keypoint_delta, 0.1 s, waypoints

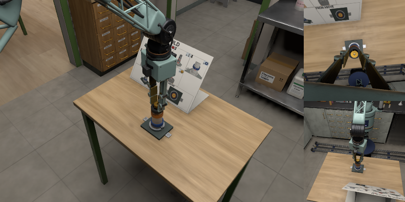R 26 731 750, 0 100 -1, 55 -1 -84, 45. Camera 897, 0 69 72, 100 0 0

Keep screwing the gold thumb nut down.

R500500500483501483518501518
